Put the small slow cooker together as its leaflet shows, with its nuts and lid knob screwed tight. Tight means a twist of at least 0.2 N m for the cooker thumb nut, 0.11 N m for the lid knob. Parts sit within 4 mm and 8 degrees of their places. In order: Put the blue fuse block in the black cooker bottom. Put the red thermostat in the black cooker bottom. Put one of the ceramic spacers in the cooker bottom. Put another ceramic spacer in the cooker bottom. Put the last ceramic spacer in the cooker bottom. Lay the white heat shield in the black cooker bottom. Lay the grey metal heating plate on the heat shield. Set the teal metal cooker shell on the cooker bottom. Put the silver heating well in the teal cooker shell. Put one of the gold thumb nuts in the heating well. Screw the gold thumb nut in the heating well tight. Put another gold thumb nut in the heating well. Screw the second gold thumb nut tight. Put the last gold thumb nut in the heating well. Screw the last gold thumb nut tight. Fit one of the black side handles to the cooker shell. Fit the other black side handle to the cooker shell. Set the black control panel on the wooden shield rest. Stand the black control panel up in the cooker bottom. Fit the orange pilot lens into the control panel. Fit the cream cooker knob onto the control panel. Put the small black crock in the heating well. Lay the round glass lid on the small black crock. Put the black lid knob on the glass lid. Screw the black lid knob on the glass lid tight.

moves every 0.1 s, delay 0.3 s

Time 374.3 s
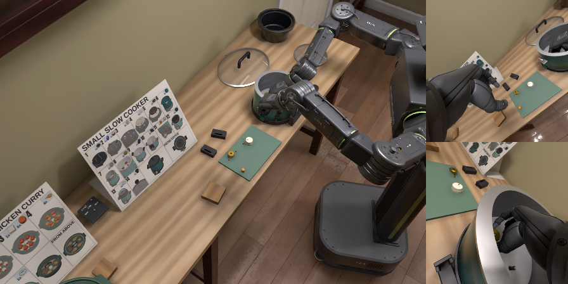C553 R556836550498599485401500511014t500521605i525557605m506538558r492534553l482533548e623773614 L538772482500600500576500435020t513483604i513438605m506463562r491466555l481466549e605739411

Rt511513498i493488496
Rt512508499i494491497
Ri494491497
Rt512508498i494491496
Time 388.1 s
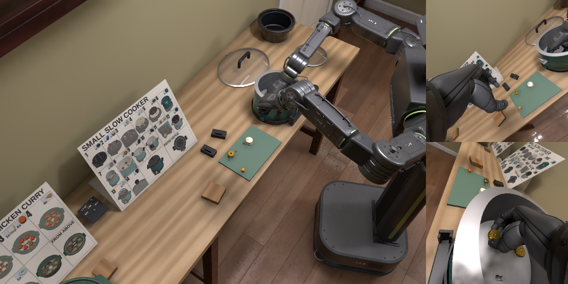C553 R556836549505599485406500467018t511524604i520554604m505555605r492535548l482535543e626771616 L538772482500600500576500435020t513483604i513438605m506463562r491466555l481466549e605739411

R500499500500514500500
R500499500500513501500
R500499500500513501500t510532485m501485493r500501499
R501499500500513500500
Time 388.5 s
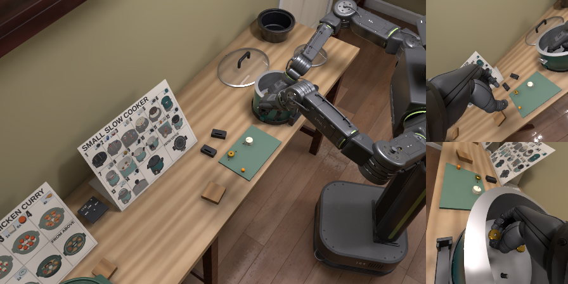C553 R556836549503599485402500481018t509524604i520554604m503555605r491535547l482535543e625772615 L538772482500600500576500435020t513483604i513438605m506463562r491466555l481466549e605739411

R501499501500514500500
R501499500500514500500
R501499500500513500500t513532485e494500494
R501499500500511500500
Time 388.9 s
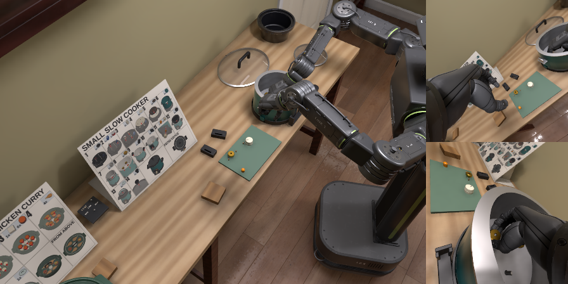C553 R556836549501599484400500495017t507524603i520554604m505555605r491536547l482535543e625773615 L538772482500600500576500435020t513483604i513438605m506463562r491466555l481466549e605739411

R501499500500508500500
R501499500500506500500
R501499500500505500500t516532485m499484492
R501499500500505500500
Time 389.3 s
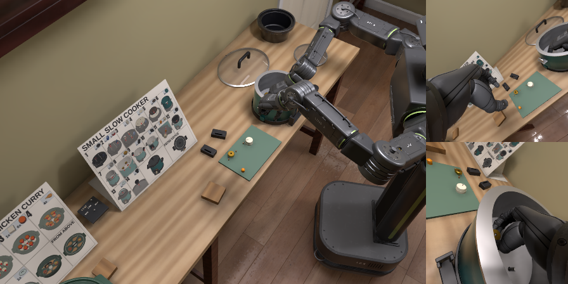C553 R556836549499599484400500508017t506525603i520553604m505555605r491536547l482535543e623773614 L538772482500600500576500435020t513483604i513438605m506463562r491466555l481466549e605739411

R501499500500505500500
R501499500500505500500
R501499500500505501500t516532484i497486495
R501499500500505501500
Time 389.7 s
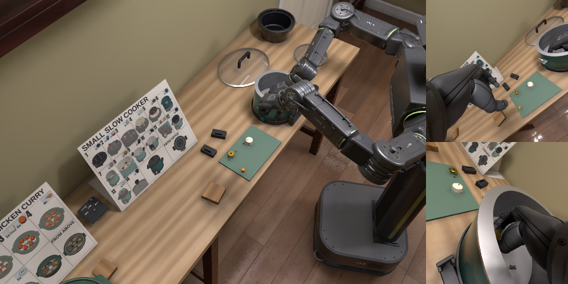C553 R556836549498599484401500513017t507525603i520554604m505555605r491536547l482535543e623773613 L538772482500600500576500435020t513483604i513438605m506463562r491466555l481466549e605739411

R501499500500505500500
R500499500500505500500
R500499500500506500500t516532484i497485494
R500499500501506500500
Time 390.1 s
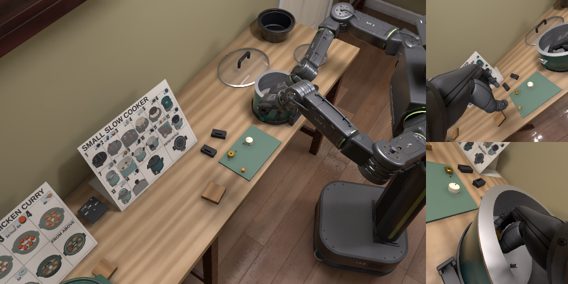C553 R556836549497599484402499518017t508525603i520554605m505555605r491536547l482535543e623774613 L538772482500600500576500435020t513483604i513438605m506463562r491466555l481466549e605739411

R500499499500506500500
R500499499500505500500
R501499499500505500500t517533483
R501499499500505500500
